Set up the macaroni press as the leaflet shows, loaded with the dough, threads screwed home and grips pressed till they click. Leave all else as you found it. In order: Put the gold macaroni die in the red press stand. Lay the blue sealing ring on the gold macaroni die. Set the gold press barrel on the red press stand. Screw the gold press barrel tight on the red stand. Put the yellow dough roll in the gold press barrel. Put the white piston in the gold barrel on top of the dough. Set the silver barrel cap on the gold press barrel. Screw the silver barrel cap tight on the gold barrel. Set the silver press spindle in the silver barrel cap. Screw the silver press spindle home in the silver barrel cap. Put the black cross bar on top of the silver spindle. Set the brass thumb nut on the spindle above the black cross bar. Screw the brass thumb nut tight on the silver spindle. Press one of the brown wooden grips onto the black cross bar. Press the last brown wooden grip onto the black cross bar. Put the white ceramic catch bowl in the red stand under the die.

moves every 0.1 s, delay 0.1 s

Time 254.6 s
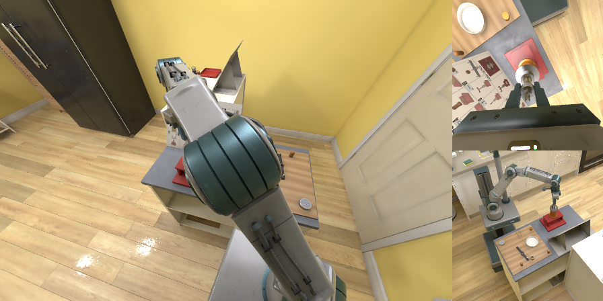C548 R462599356499600499435499424027e502537278

hold
R502500500500500500514
R502500500500500500512
hold
R499500500500499499500
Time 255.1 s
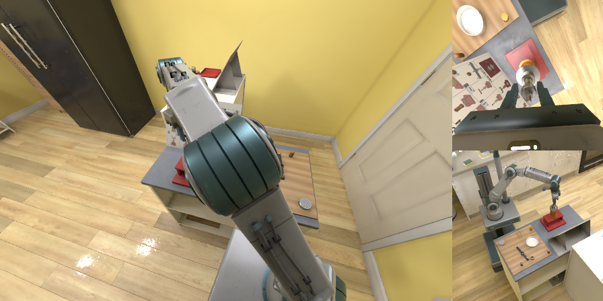C548 R462599357499600499433499425039e501537278

R499500500500495499500
R500500500500476500500e501500500
R501500500500456500500
R501499499500446500500
R500499500500444500500
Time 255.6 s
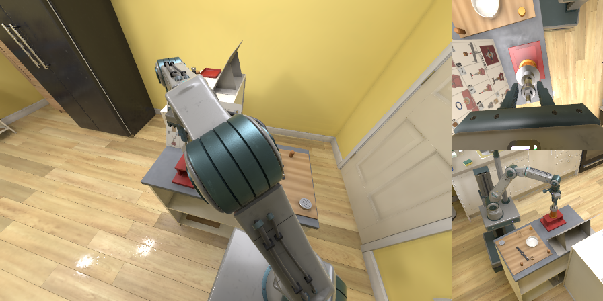C548 R462599356501600499471500404039e502537279

R501499500500443500500
R500500500500443500500
R500500500500443500500
R500500500500443500500
R500500500499443500500
